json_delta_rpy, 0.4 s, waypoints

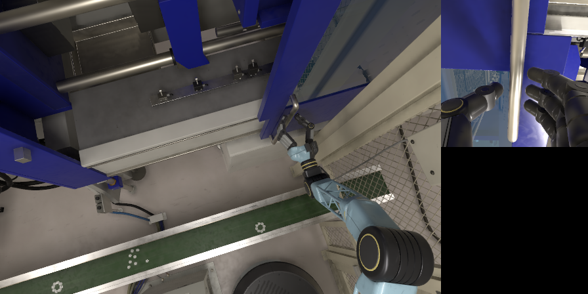R 513 -803 1103, 71 -70 -3, 70 71 0, 35, tips 0 -30 175, 30 28 178, 0 28 178, -30 28 178. Camera 564 -317 2203, 13 -22 -97, -88 -47 -1

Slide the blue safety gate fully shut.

{"arm": {"position": {"x": 15.2, "y": -13.7, "z": -2.7}, "rotation": {"roll": -1.4, "pitch": -1.1, "yaw": 0.0}, "grip": 0.15, "thumb": {"thumb_x": 0.0, "thumb_y": 6.3, "thumb_z": 0.0}, "index": {"index_x": 0.0, "index_y": -6.4, "index_z": 0.0}, "middle": {"middle_x": 0.0, "middle_y": -6.4, "middle_z": 0.0}, "ring": {"ring_x": 0.0, "ring_y": -6.4, "ring_z": 0.0}}}
